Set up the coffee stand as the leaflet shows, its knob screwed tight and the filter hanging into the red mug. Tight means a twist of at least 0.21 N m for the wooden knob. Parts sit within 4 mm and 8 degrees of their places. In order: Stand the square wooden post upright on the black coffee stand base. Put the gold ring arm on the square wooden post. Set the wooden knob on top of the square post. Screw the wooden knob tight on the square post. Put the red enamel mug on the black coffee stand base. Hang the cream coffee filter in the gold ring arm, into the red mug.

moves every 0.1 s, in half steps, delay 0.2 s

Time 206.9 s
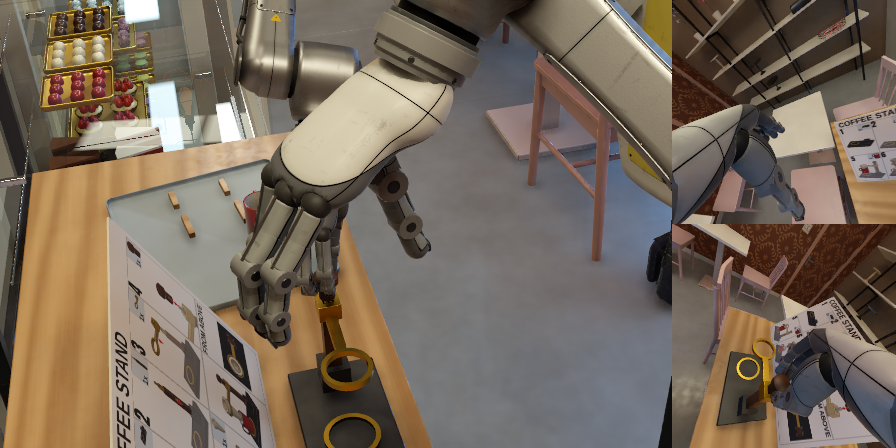C536 R483680471500600500473500404026t515529634i526570635m506571635r489544566e485583568 L491603374500600500583500556104t509510633i525388635m507387635r489387631e575600347

Rt499495500r500499502
Ri500505500r500499504
Rt500499500
Rr500500503
hold
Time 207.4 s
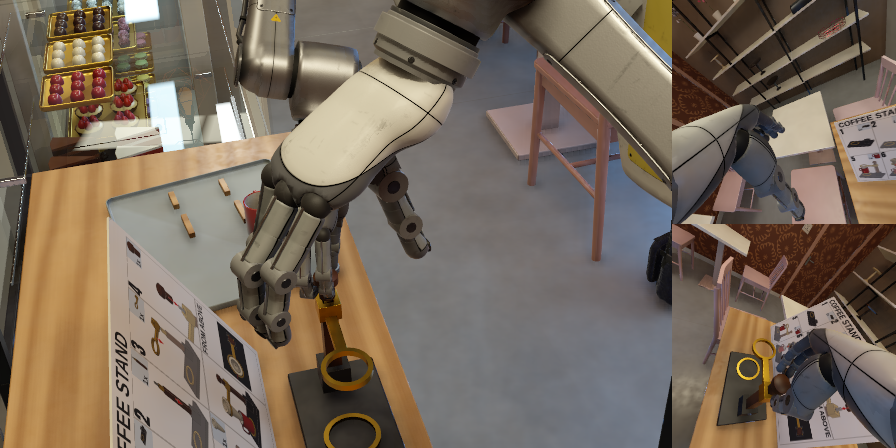C536 R483680471500600500473500404036t514524634i526576635m506577635r489543570e485583568 L491603374500600500583500556104t509510633i525388635m507387635r489387631e575600347

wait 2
Rt500502500i500498500m500497500
Rt501504500i500496500m500496500
Rm500496500
Ri500496500m500496500
Rt500503500i500496500m500496500
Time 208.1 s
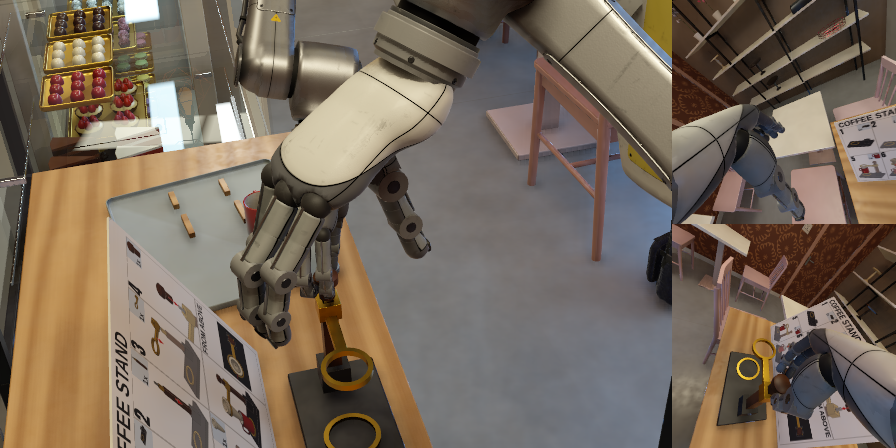C536 R483680471500600500473500404029t515528634i526573635m506573635r489543571e485583568 L491603374500600500583500556104t509510633i525388635m507387635r489387631e575600347

hold
Rt500499500i500500501m501500500
Rt500505499i499499500m500498499r500500499
Rt501512497i499496499m500495498r500500497
Rt501513497i499495498m500494498
Rt501512497i499495498m500494498r500500497
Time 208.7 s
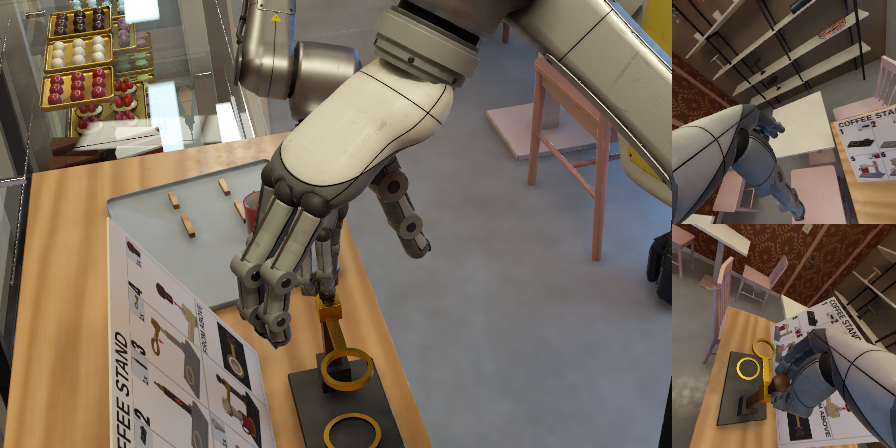C536 R483680471500600500473500404025t515529634i525570635m507570635r489543571e485583568 L491603374500600500583500556104t509510633i525388635m507387635r489387631e575600347

Rt501514496i499494498m500493497r500500497
Rt501514496r500500497
Rt501515496i499493498m499492497r500500497
Rt501515496r500501497
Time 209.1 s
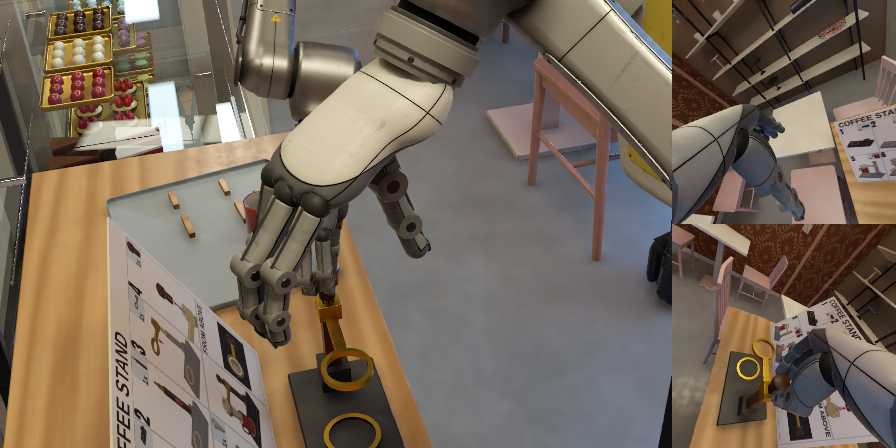C536 R483680471500600500473500404022t515531633i525569635m507570635r489543566e485583568 L491603375500600500583500556104t509510633i525388635m507387635r489387631e575600347

Rt500507498i500497499m500496499r500500499
Rt500500499i500501500m501500500r500500502
Rt500499500m501501500
Ri500501500m500501500
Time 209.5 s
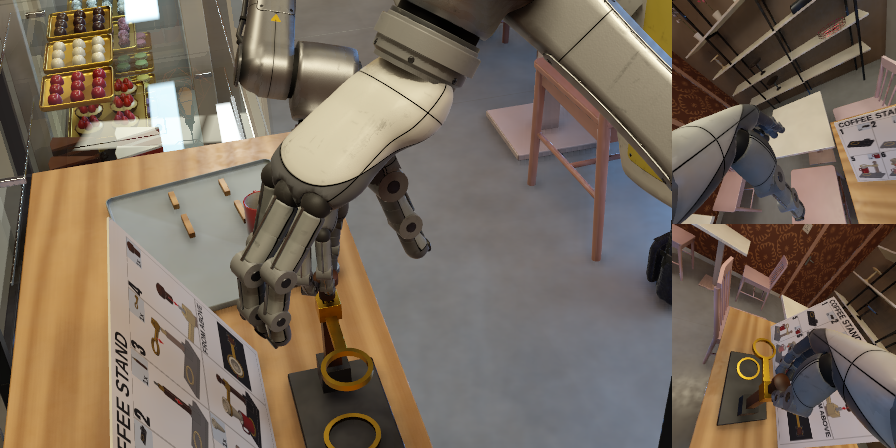C536 R483680471500600500473500404024t515530633i525570635m507570635r489543564e485583568 L491603375500600500583500556104t509510633i525388635m507387635r489387631e575600347

Rt500499500i500501500m500501500
Ri500502500m500502500
Rt500497500i500503500m500504500
Rt500498500i500503500m500503500
Rm500503500r500500501
Ri500502500m500502500r500500503
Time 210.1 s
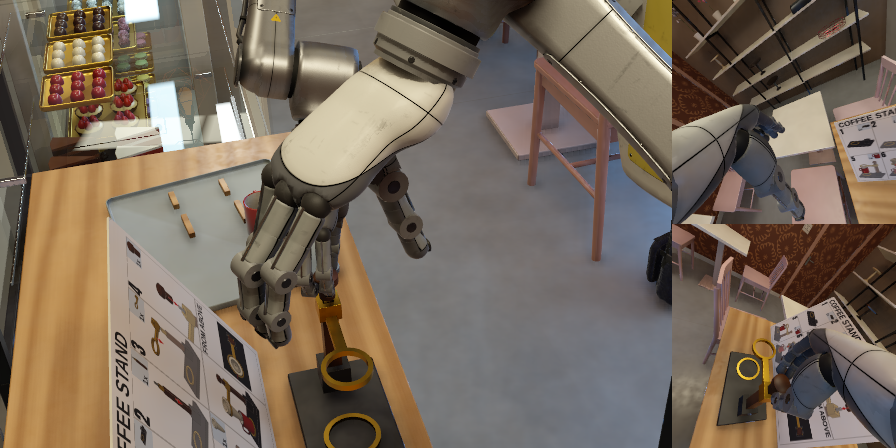C536 R483680471500600500473500404032t515526633i525574635m507574635r489544566e485583568 L491603374500600500583500556104t509510633i525388635m507387635r489387631e575600347

Rt500499500i500502500r500500504
Rt500499501
Rt500499501i500501501r500500502
hold
Rt500503500i500498500m500497500r500500501
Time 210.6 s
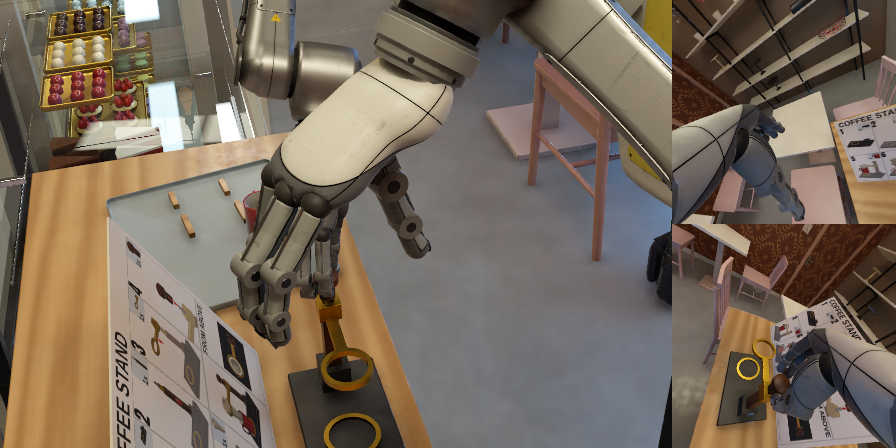C536 R483680471500600500473500404035t514525634i525576635m507576635r489543570e485583568 L491603374500600500583500556104t509510633i525388635m507387635r489387631e575600347

Rt501505500i500494500m500496500
Rt501505500m500496500
Rt501505500i500495500m500496500
Rt500502499i500499499m500499500
Rt501510498i499497499m500497499r500500498
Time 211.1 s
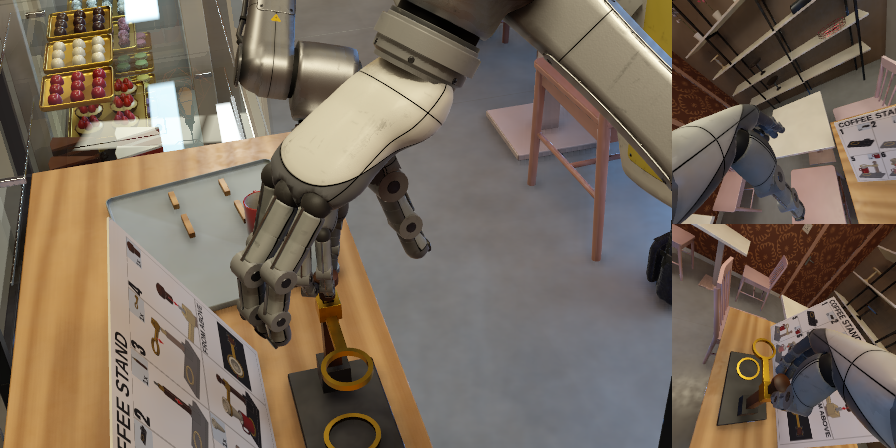C536 R483680471500600500473500404025t515530634i526570636m507571635r489543571e485583568 L491603375500600500583500556104t509510633i525388635m507387635r489387631e575600347

Rt502518494i499493497m500493497r500500497
Rt502523492i499490497m499491496r500500497
Rt502522493m499491496r500500497
Rt502522493i498489497m499490496r500500497
Rt502521493r500500497
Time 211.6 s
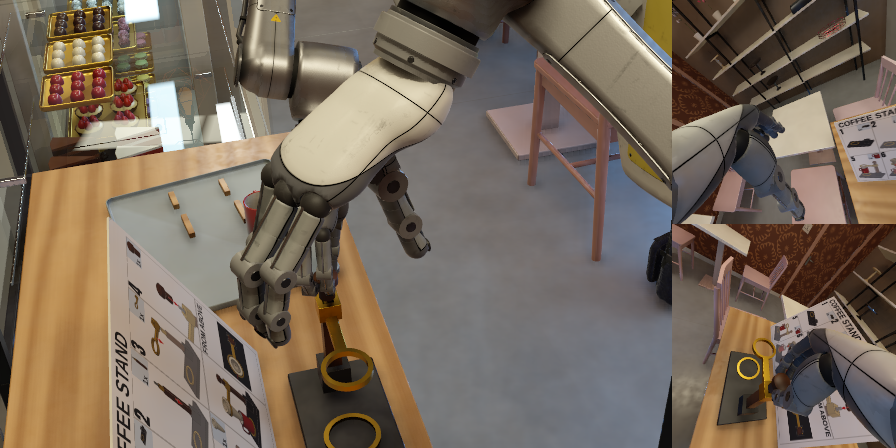C536 R483680471500600500473500404022t516532633i526570635m506570634r489544568e485583568 L491603375500600500583500556104t509510633i525388635m507387635r489387631e575600347

Rt501522493r500500497
Rt501522493i499489497m500491497r500501497
Rt501511497i500494499m500495499r500500499
Rt500501500i500501500m500500499r500500502
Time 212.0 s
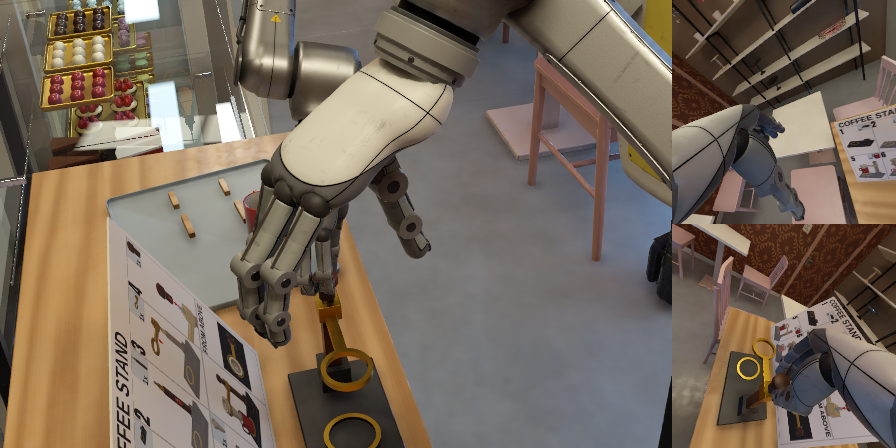C536 R483680471500600500473500404021t516532634i525569635m506570634r489544564e485583568 L491603375500600500583500556104t509510633i525388635m507387635r489387631e575600347

Rt500499500m500501500
hold
Rt500500499i500501500m500501500
Ri500502500m500501500
Rt500497500i500504500m500504500
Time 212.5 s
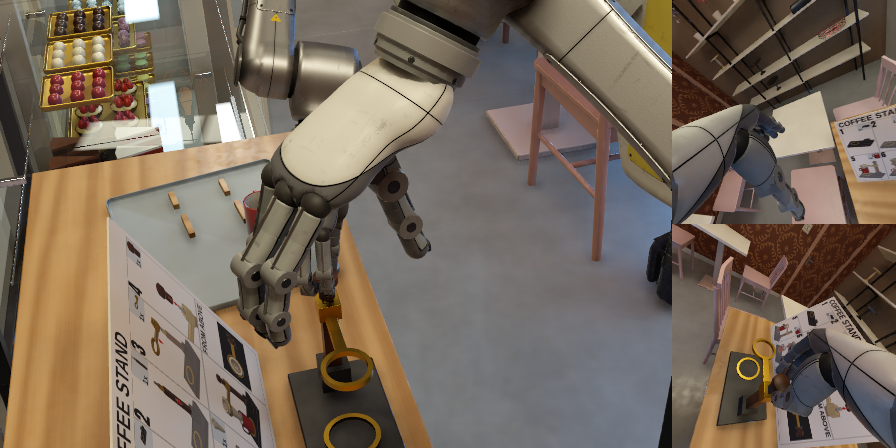C536 R483680471500600500473500404026t515529634i525571635m506572634r489544566e485583568 L491603374500600500583500556104t509510633i525388635m507387635r489387631e576600347

hold
Rm500502500
Rt500498500i500501500m500501500r500500502
Ri500501500r500500504
Ri500502500m501501500
Rm501501501r500500503
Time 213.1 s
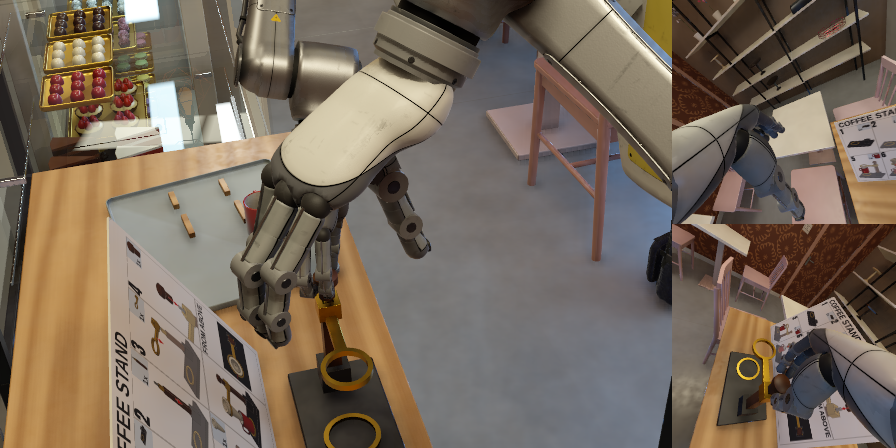C536 R483680471500600500473500404033t515526634i525575635m506575634r489544567e485583568 L491603374500600500583500556104t509510633i525388635m507387635r489387631e575600347

hold
Rt500503501i500497501m500498501r500500502
Rt501504500m500495500
Rt501504500i500496500m500495500
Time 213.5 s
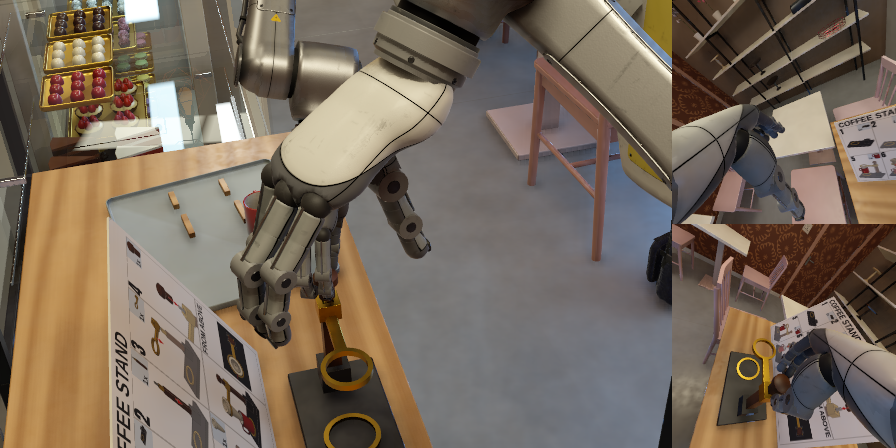C536 R483680471500600500473500404034t515526634i525576635m507576635r489544571e485583568 L491603374500600500583500556104t509510633i525388635m507387635r489387631e575600347

Rt501505500i500494500m500495500
Rt500505499i500496499m500498499r500500499
Rt501513496i499494498m500495497r500500497
Rt501516496i499494498m499494497
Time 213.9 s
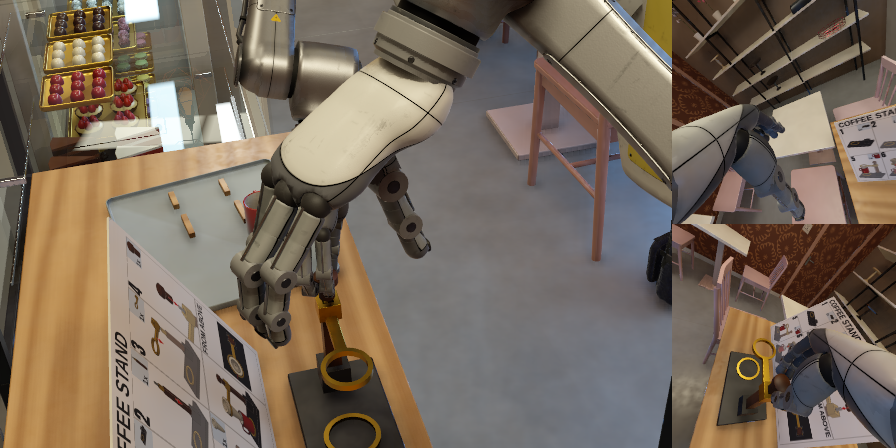C536 R483680471500600500473500404025t515530634i526570636m507571636r489544571e485583568 L491603375500600500583500556104t509510633i525388635m507387635r489387631e575600347

Rt501515496r500500497
Rt501515496i499493498m500492498r500500497
Rt501515496i499492498r500500497
Rt501515496r500500497
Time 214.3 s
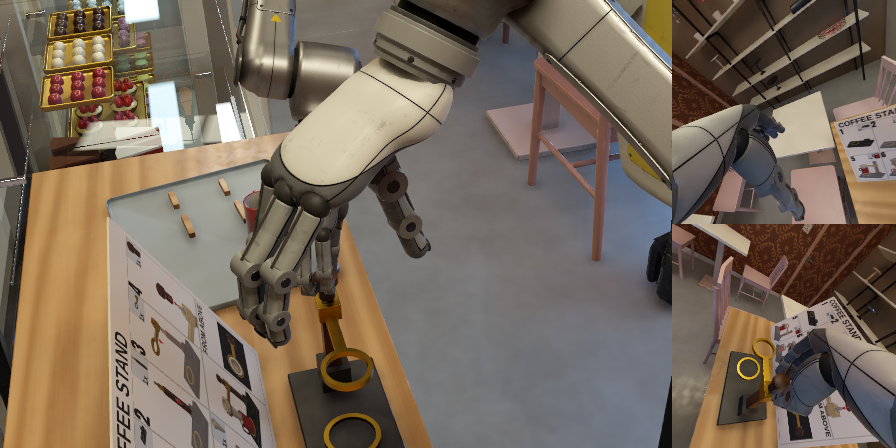C536 R483680471500600500473500404022t515532634i525570635m506570635r489544568e485583568 L491603375500600500583500556104t509510633i525388635m507387635r489387631e575600347

Rt501514496i499493498m500493497r500501497
Rt500514496i499494498r500501497
Rt500507498i500497499m500497499r500500499
Rt500501500i500500501m500500501r500499502
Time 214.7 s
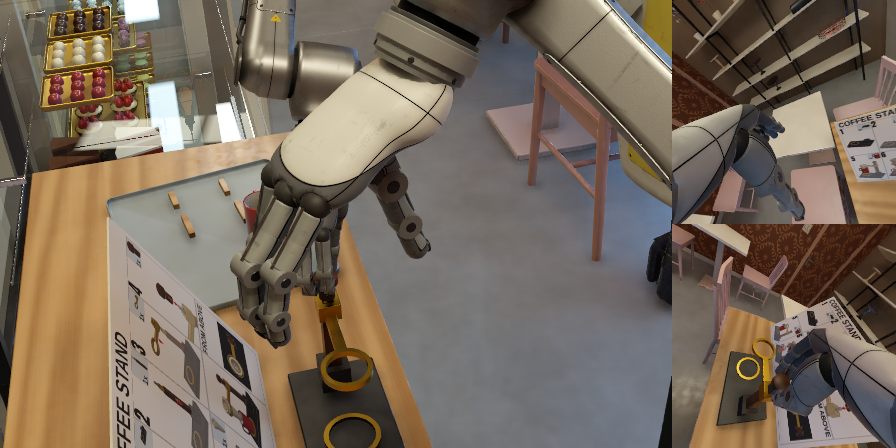C536 R483680471500600500473500404022t515531634i525569635m507570635r489545563e485583568 L491603375500600500583500556104t509510633i525388635m507387635r489387631e575600347

Rt500499500i500501500m500501500
hold
Ri500501500m500501500
Rt500499500i500502500m500501500
Rt499496500i500505500m500506500
Rt499495500i500505500m500505500r500500503
Rr500500504
Rt500499500i500502500r500500504
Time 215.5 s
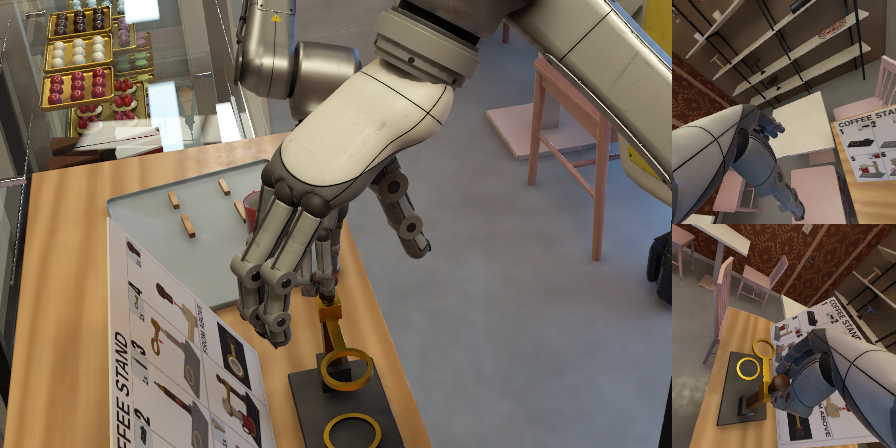C536 R483680471500600500473500404031t515527634i526574635m507575635r489544566e485583568 L491603374500600500583500556104t509510633i525388635m507387635r489387631e575600347

Rr500500503
hold
hold
hold
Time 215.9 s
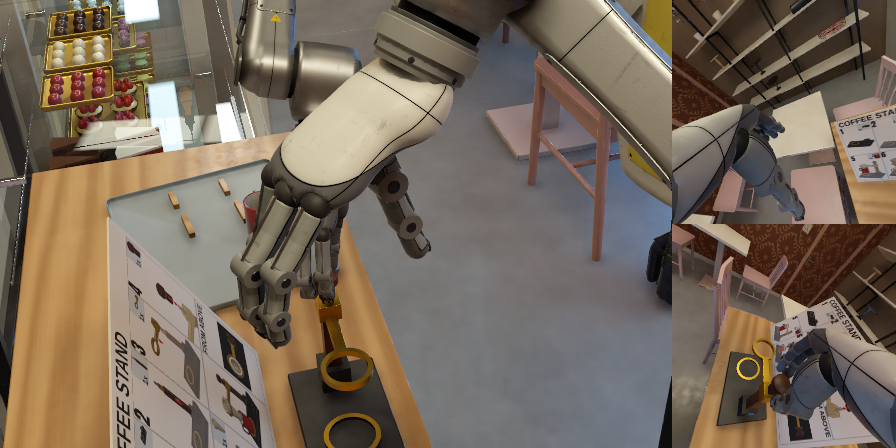C536 R483680471500600500473500404036t514525634i526576635m507577635r489544571e485583568 L491603375500600500583500556104t509510633i525388635m507387635r489387631e575600347

Rt501503500i500497500m500496500
Rt501505500i500496500m500495500
Ri500496500m500495500
Rt501504500i500495500m500495500
Rt500499500i500498500m500499500
Rt500508498i499497499m500496498r500500499
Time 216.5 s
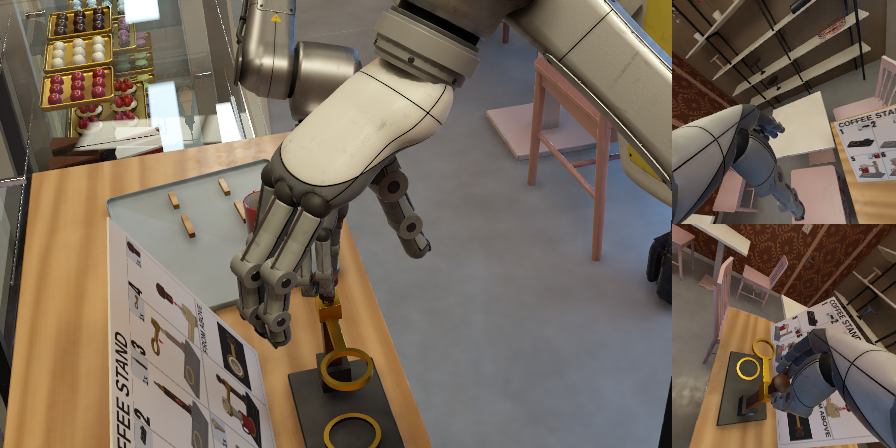C536 R483680471500600500473500404028t515529634i526573635m507572635r489544571e485583568 L491603375500600500583500556104t509510633i525388635m507387635r489387631e575600347

Rt501515496i499495498m499493497r500500497
Rt501510497i499498499m500496498
Rt501511497i500497499m500495498r500500497
Rt501513497i499495499m500494498r500500497
Rt501514497r500500497
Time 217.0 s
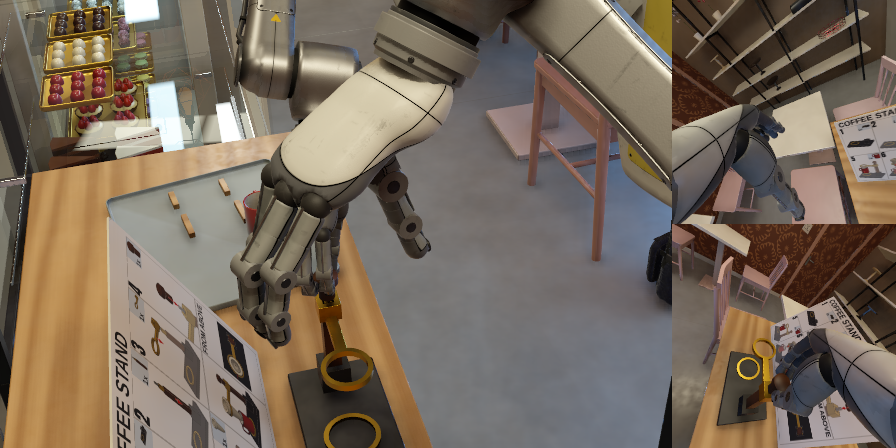C536 R483680471500600500473500404023t515531633i525570635m507570635r489544568e485583568 L491603375500600500583500556104t509510633i525388635m507387635r489387631e575600347

Rt501515496i499493498m499492497r500500497
Rt501516495m500491497r500501497
Rt500508498i500496499m500496499r500500499
Rt500499500i500501500m500501500r500500502
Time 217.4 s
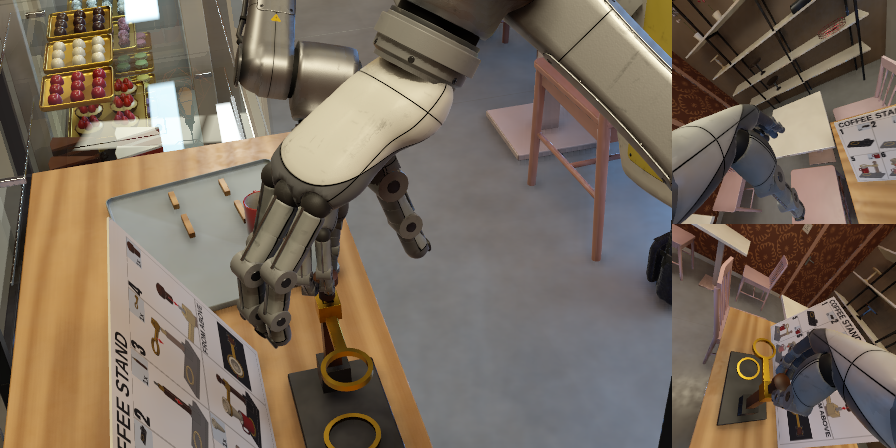C536 R483680471500600500473500404022t515531634i525569635m507570635r489544564e485583568 L491603375500600500583500556104t509510633i525388635m507387635r489387631e575600347

Rm500501500
Ri500501500m500501500
Rt500500499i500501500m500501500
Rt500499500i500502500m500502500
Rt499497500i500504500m500504500
Rt499497500i500503500
hold
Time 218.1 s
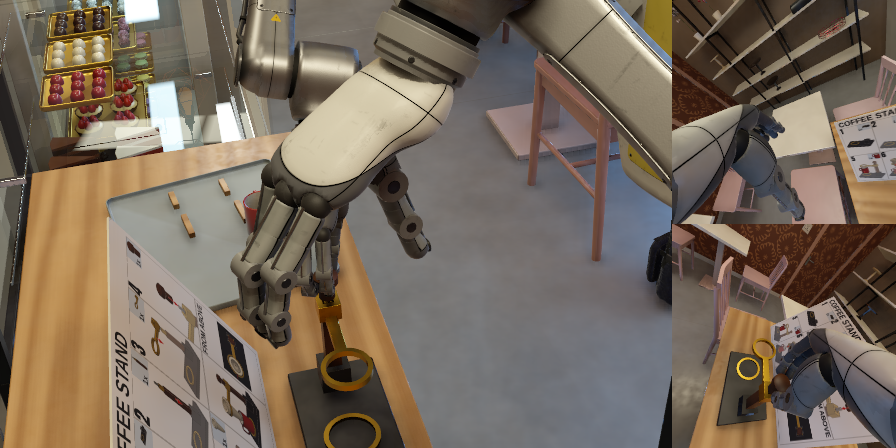C536 R483680471500600500473500404027t515529634i525571635m507572635r489544566e485583568 L491603374500600500583500556104t509510633i525388635m507387635r489387631e575600347

Ri500501500m500502500r500499503
Rt500499500i500502500r500499504
Rr500500504
Ri500501501
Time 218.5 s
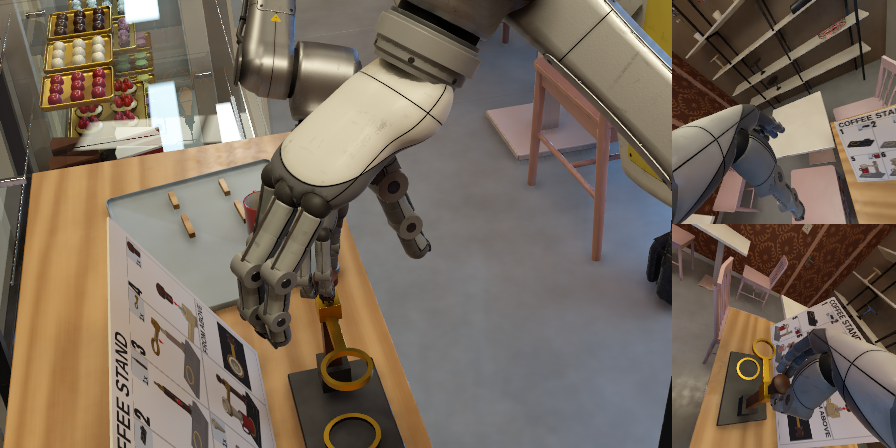C536 R483680471500600500473500404034t515526634i525575635m507576635r489543567e485583568 L491603374500600500583500556104t509510633i525388635m507387635r489387631e575600347

Rr500500502
Rt500502500i500498500m500497500
Rt501504501i500495500m500495500r500500501
Ri500495500
Rt501503500i500496500m500495500
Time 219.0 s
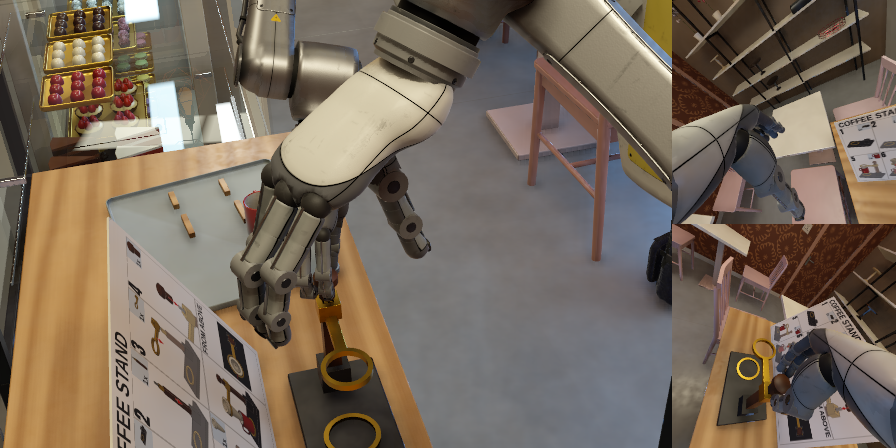C536 R483680471500600500473500404033t515526634i525575635m507575635r489543571e485583568 L491603374500600500583500556104t509510633i525388635m507387635r489387631e575600347

Rt500501500i500499500m500499500
Rt501508498i500497499m500497499r500500499
Rt501516496i499493498m500494497r500500497
Rt501514497i499494499m500494498
Rt501514496i499494498m500494497r500500497
